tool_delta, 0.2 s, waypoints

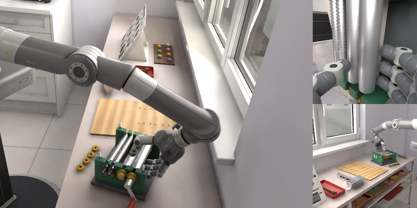R 26 754 808, -64 74 20, 71 67 -22, 46, tips 0 -36 176, 30 34 178, 0 34 178, -30 34 178. Base. Camera 858, 6 54 84, 99 -10 0

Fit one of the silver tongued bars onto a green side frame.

R499501495500500500504t500499500i500502500m500502500r500502500
